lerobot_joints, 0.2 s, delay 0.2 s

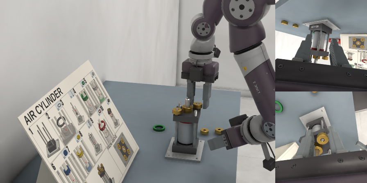R joints -19 42 31 80 1 28 -68, 461 -48 141, -1 1 -100, -100 6 1, 34. L joints -3 49 63 97 -27 -80 -15, 367 72 88, 66 -48 -57, 59 81 0, 42. Torso joints 885. Base. Camera 173 1162 633, 34 -87 -35, -93 -37 1
{"right_j1.pos": -19.2, "right_j2.pos": 41.9, "right_j3.pos": 31.0, "right_j4.pos": 79.6, "right_j5.pos": 0.8, "right_j6.pos": 27.6, "right_j7.pos": -68.1, "right_grip.pos": 37, "left_j1.pos": -3.1, "left_j2.pos": 49.0, "left_j3.pos": 62.5, "left_j4.pos": 96.6, "left_j5.pos": -27.1, "left_j6.pos": -79.6, "left_j7.pos": -15.0, "left_grip.pos": 44, "t1.pos": 885.0, "forward.pos": 0.0, "left.pos": 0.0, "turn_left.pos": 0.0}

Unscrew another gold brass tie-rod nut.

{"right_j1.pos": -20.3, "right_j2.pos": 40.8, "right_j3.pos": 31.7, "right_j4.pos": 81.2, "right_j5.pos": 0.7, "right_j6.pos": 26.1, "right_j7.pos": -12.3, "right_grip.pos": 37, "left_j1.pos": -3.1, "left_j2.pos": 49.0, "left_j3.pos": 62.5, "left_j4.pos": 96.6, "left_j5.pos": -27.1, "left_j6.pos": -79.6, "left_j7.pos": -15.0, "left_grip.pos": 44, "t1.pos": 884.9, "forward.pos": 0.0, "left.pos": 0.0, "turn_left.pos": 0.0}
